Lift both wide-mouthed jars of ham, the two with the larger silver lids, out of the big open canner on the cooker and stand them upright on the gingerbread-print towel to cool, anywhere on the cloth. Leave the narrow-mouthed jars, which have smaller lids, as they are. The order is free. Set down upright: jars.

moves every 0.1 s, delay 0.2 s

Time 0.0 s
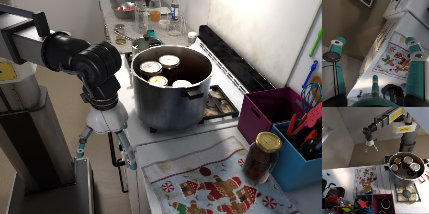C541 R471619352499600500597501526142t500418647i571541647m429541647e449558364

hold
R500497500
R500490500e500490500
R500482500e500482500
R500476500e500478500
R500475500e500477500
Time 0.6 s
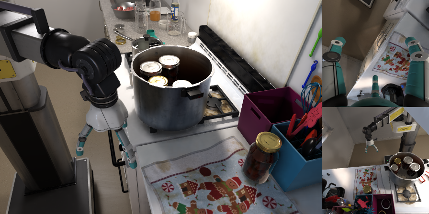C541 R471616352499600500597501526142t500418647i571541647m429541647e449554364

R500479500e500479500
R500487500e500487500
hold
hold
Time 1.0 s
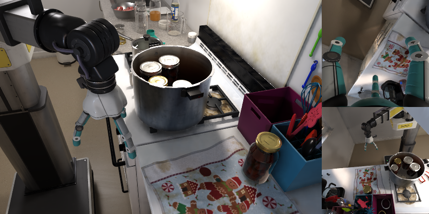C541 R471607352499600500597501526142t500418647i571541647m429541647e449546364

hold
hold
R503500507500498500500t500502500i499499500m501499500
R507500517500495499500t500505500i496498500m504498500
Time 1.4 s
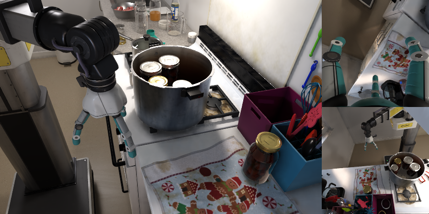C541 R471607352499600500597501526142t500418647i571541647m429541647e449546364

R511500529500491499500t500508500i493496500m507496500
R513499539500487500500t500510500i491495500m509495500
R515500546500485500500t500510500i491495500m509495500
R517500550500484500500t500508500i492495500m508495500
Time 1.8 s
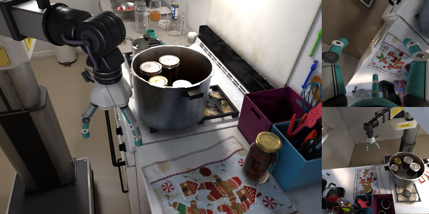C541 R474607361500600500594500535134t500425647i565537647m435537647e451546369

R517500551500484500500t500505500i497498500m503498500
R517499552501484500500t500502500i501500500m499500500
R517499552501483500500t500503501i489494501m512494501
R518500551501483500500t500496500i500500499m500500499
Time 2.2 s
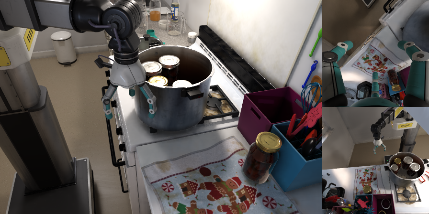C541 R483607385500600500581501558115t500435647i557533647m443533647e459546391

R518500551500484499500t500499499i499500499m500500499
R517500552500484499500t500505500i495497500m505497500
R517500552501483500500t500503500i501501500m499501500
R517500551501483500500t500501500
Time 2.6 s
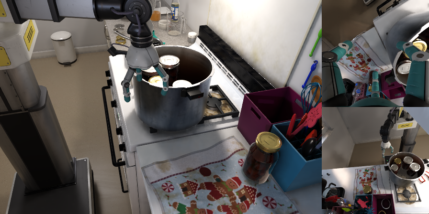C541 R490607403500600499567501574111t500434647i554531647m446531647e464546404

R518500551501484500500
R517499552500484500500
R517499552500484500500
R517500551501483500500
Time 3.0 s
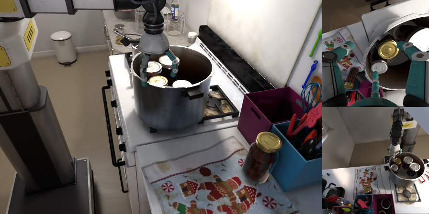C541 R498607428500600499544501590110t500437647i555532647m445532647e474546427

R518500551501483500500
R518500552501484500500
R517500552500484500500
R516500550500484500500
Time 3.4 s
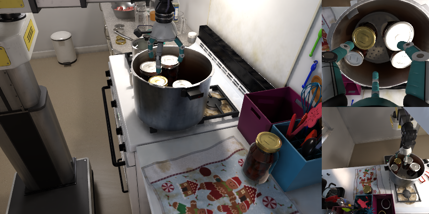C541 R506607449500600500521500598111t500437647i555532647m445532647e482546445

R515500545501485500500
R513500538501488500500
R509500528500491499500
R506500519500494499500
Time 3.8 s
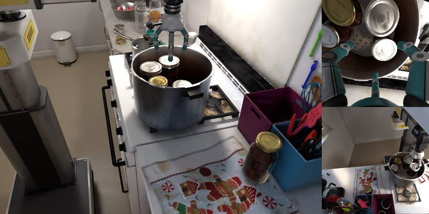C541 R513607468499600500500500600111t500437647i555532647m445532647e490546462

R503500509
hold
hold
hold
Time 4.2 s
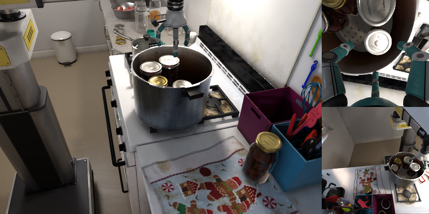C541 R515607474500600500495500600111t500437647i555532647m445532647e491546466

R492500499
R485500499
R487500499
hold
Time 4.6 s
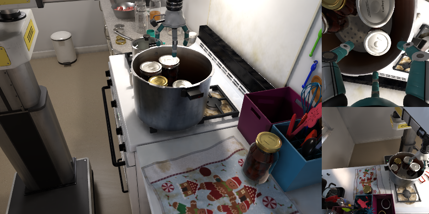C541 R512607473500600500495500600111t500437647i555532647m445532647e488546466

hold
hold
hold
R499504500e500504500
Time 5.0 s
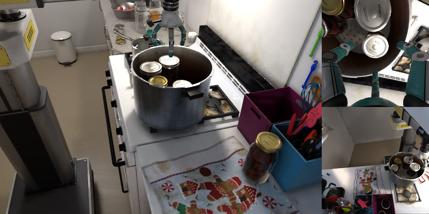C541 R511607473500600500495500600111t500437647i555532647m445532647e487546466

R500511500e500511500
R500518500e501518500
R500524500e501521500
R500529500e501523500
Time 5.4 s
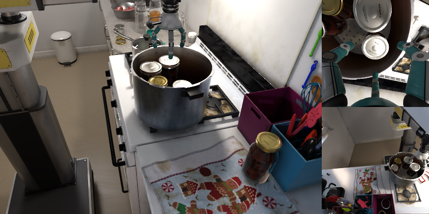C541 R511611473500600500495500600111t500437647i555532647m445532647e487550466

R500529500e501523500
R500529500e501523500
R499529500e500523500
R500528500e500523500
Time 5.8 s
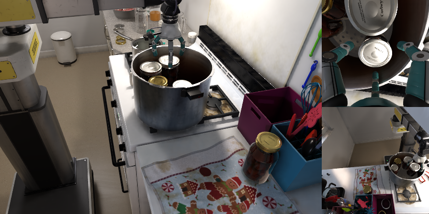C541 R511621473500600500495500600111t500437647i555532647m445532647e487560466

R500530500e501523500
R500529500e501523499
R499526500e500523499
R500521500e500521499
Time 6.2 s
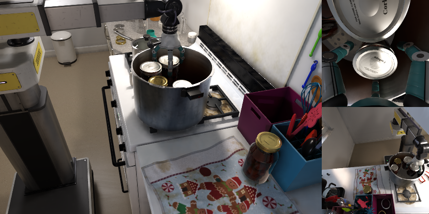C541 R511630473500600500495500600111t500437647i555532647m445532647e487567466

R500512500e501512500
hold
hold
hold
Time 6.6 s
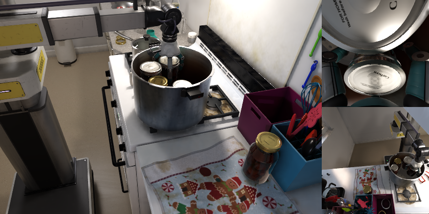C541 R511637473500600500495500600111t500437647i555532647m445532647e487576466

hold
Rt500503500i499499500m501499500
Rt500505500i497498500m503498500
hold
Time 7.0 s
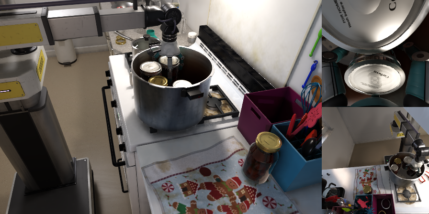C541 R511637473500600500495500600110t500438647i555532647m445532647e487575466

Ri496498500m504498500
Ri496498500m504498500
Rt500501500i496498500m504498500
Rt500502500i496498500m504498500
Rt500503500i496498500m504498500
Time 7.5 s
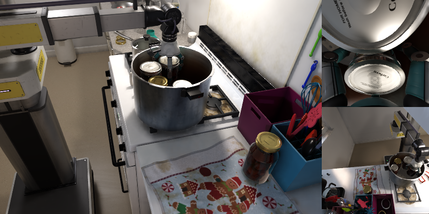C541 R511637473500600500495500600100t500442647i550529647m450529647e487575466

Rt500503500i496498500m504498500
Rt500503500i496498500m504497500
Rt500503500i496497500m504497500
Rt500503500i496497500m499500500
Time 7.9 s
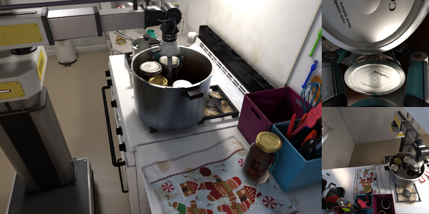C541 R511637473500600500495500600091t500445647i546527647m454527647e487575466

Rt500503500i500499500m499500500
Rt500499500
Rt500509499i487493498m513492498
Rt500523496i470483492m530483492
Rt500535491i457475482m543475483
Rt500535490i457475481m543475482
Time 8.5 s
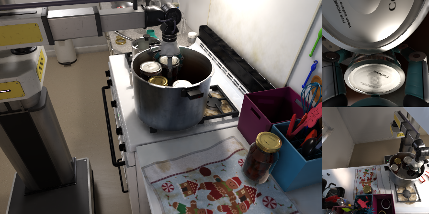C541 R511637473500600500495500600085t500449647i542525647m456525646e487575466

hold
Rt500534491
hold
R499500500500500500500
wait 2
R500499500
R500497499
R500492499e500492500
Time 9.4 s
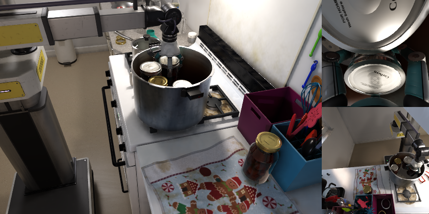C541 R511637473500600500495500600082t500450646i541525646m457525646e487575466

R499484500e500485500
R498476500e500479500
R499471500e500477500
R499466499e500477500
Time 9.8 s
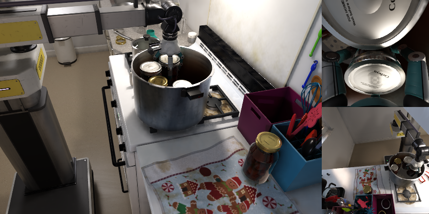C541 R511633473500600500495500600082t500450646i541525646m457525646e487570466

R499467500e500477500
R499467500e500477500
R499467500e500477500
R499467499e500477500
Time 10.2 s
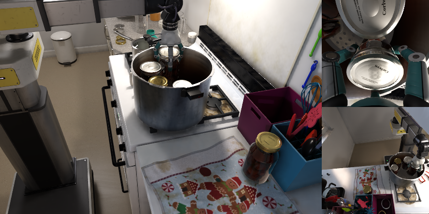C541 R511623473500600500495500600082t500450646i540528647m459522646e487560466

R499467499e500477500
R499466500e500477500
R499467500e500477500
R498470500e500477500
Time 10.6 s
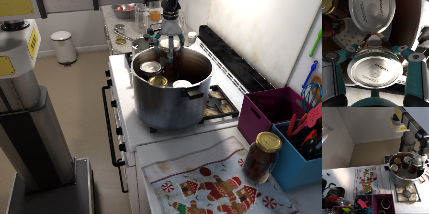C541 R511613473500600500495500600082t500450646i540528647m459522646e487550466

R498476500e500481500
Re500491500
hold
hold
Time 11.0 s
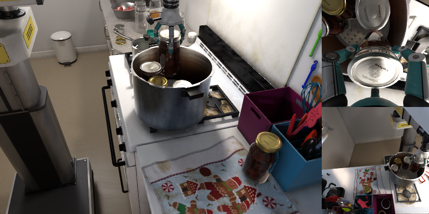C541 R511604473500600500495500600082t500450646i540528647m459522646e487542466

hold
hold
R499497499
hold
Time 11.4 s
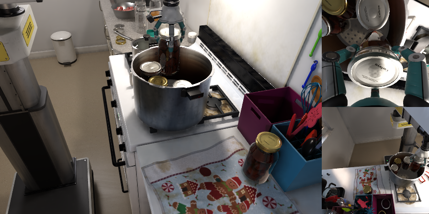C541 R511604473500600500495500600082t500450646i540528647m459522646e487542466

hold
R501497493504500495500
R503496486508500489500
R503493478511500485500
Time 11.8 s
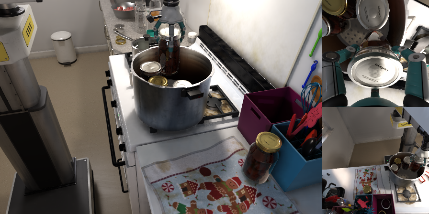C541 R511604473501600500495500600082t500450646i540528647m459522646e486542464

R503490473512500484500
R504488468512500484500
R505485464512500484500
R505483461512500484500
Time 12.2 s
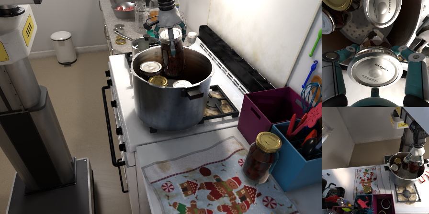C541 R514601464522596516493485599081t500449646i541528647m459522646e475542447

R505480458511501484500
R506478456511501484500
R508475454512500484500i458473481m539479483
R511473454512500484500
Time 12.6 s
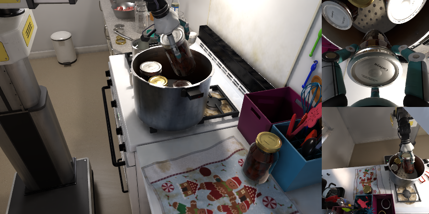C541 R517594448542585531488471595081t500448646i541527647m460522646e465542425

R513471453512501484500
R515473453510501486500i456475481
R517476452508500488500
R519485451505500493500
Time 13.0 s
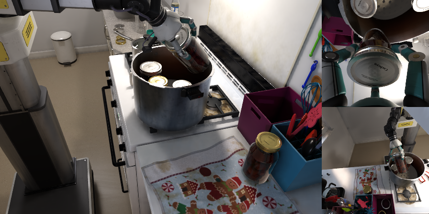C541 R523584429559568544481459589081t500448646i542526646m461522647e461542403

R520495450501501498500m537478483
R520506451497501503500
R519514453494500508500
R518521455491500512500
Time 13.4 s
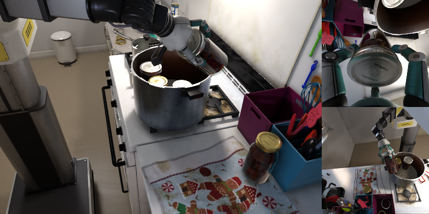C541 R530580411564561546478457587081t500448646i542526646m461522647e466542389

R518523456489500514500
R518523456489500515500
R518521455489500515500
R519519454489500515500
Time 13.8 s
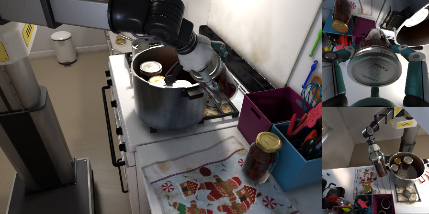C541 R539590389550578537485466593081t500448646i542526647m461521647e487542373

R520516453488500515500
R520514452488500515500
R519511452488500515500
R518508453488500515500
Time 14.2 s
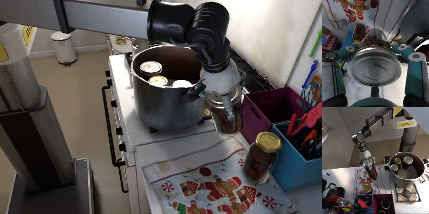C541 R547599369530593523491479597081t500448646i541527647m460521647e507542362

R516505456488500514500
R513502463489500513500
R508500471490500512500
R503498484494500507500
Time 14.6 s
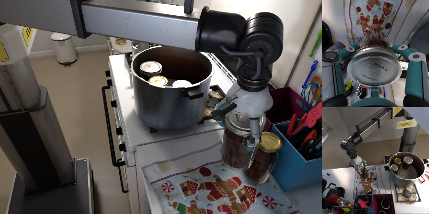C541 R553603351511599509494492599081t500448646i541527647m460521647e523542354

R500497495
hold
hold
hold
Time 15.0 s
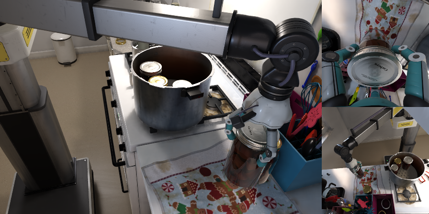C541 R556604343500600500495500600081t500449646i541528647m460521646e532542351

R499501500e500506500
R498506500e500512500
R498513500e501516500
R499520501e501519501
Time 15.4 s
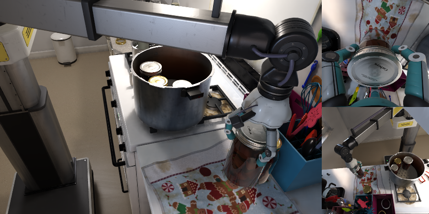C541 R556604343500600500495500600081t500449646i541528647m460521646e532543351

R499524501e501522501
R499524501e501523500
R498524500e501523500
R498524500e501523500
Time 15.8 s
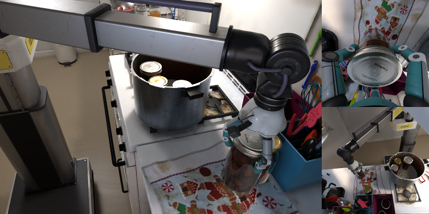C541 R556613343500600500495500600081t500449646i541528647m460521646e532552351

R498523500e501523500
R499524500e501523500
R499523500e501523500
R499524500e501523500
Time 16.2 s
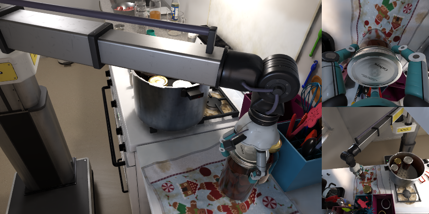C541 R555622343500600500495500600081t500449646i541528647m460521646e532560351

R498524501e501523501
R498524501e501523501
R499524501e501523500
R499524500e501523500
